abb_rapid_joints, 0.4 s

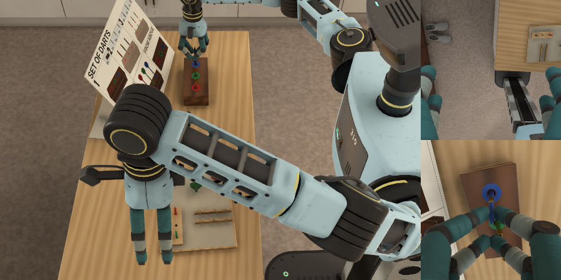R joints 76 76 -84 63 -85 82 -4, 452 -576 115, 2 8 -100, -98 18 0, 1, tips 18 -8 131, 19 10 131, -19 5 130, -19 -7 130. L joints 144 23 -129 47 -47 115 -74, 501 268 525, 0 0 -100, 0 -100 0, 112, tips 19 66 131, 19 -66 131, -19 -66 131, -19 66 131. Torso joints 731. Base. Camera 423 666 1194, -1 -63 -78, -100 3 -1
T_ROB_R: MoveAbsJ [75.8,76.0,-83.8,62.7,-84.9,81.8,-3.7], vmax, fine, tool0;
T_ROB_R: g_MoveTo 1.3;
T_ROB_R: Set_thumb [18.5,-7.9,130.7];
T_ROB_R: Set_index [18.6,9.5,131.2];
T_ROB_R: Set_middle [-18.6,5.2,130.4];
T_ROB_R: Set_ring [-18.6,-7.3,130.5];
T_ROB_L: MoveAbsJ [144.1,23.1,-128.6,46.7,-46.5,115.2,-73.8], vmax, fine, tool0;
T_ROB_L: g_MoveTo 111.7;
T_ROB_L: Set_thumb [18.6,66.1,131.0];
T_ROB_L: Set_index [18.6,-66.1,131.0];
T_ROB_L: Set_middle [-18.6,-66.1,131.0];
T_ROB_L: Set_ring [-18.6,66.1,131.0];
Set_torso [731.0];
Set_base [0.0,0.0,0.0];

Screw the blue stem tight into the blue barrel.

T_ROB_R: MoveAbsJ [74.5,76.1,-82.4,62.6,-87.2,77.7,56.4], vmax, fine, tool0;
T_ROB_R: g_MoveTo 0.0;
T_ROB_R: Set_thumb [18.6,-4.1,129.1];
T_ROB_R: Set_index [18.6,3.5,129.0];
T_ROB_R: Set_middle [-18.6,0.0,127.8];
T_ROB_R: Set_ring [-18.6,-2.1,128.4];
T_ROB_L: MoveAbsJ [144.0,23.0,-128.6,46.4,-46.5,115.3,-73.8], vmax, fine, tool0;
Set_base [-0.1,0.0,0.0];
